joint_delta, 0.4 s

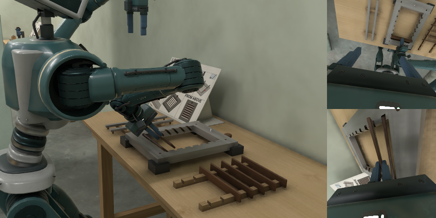R joints 93 8 -116 123 -141 90 35, 399 0 875, 69 0 -72, -72 0 -69, 6. L joints 131 38 -90 87 124 -115 57, 404 189 1242, 0 0 -100, 0 -100 0, 110. Torso joints 367. Base. Camera -176 -1083 1344, 46 84 -29, 88 -48 1

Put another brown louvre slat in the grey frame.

R495500492496485498505494 B500500500
